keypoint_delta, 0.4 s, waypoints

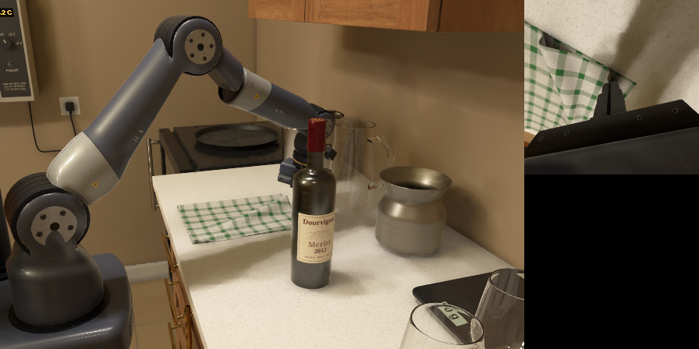R 86 456 1024, -13 99 6, 89 14 -44, 2. Camera 480, 0 33 94, 100 -1 0

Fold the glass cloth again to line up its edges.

R501500487480497510519503491
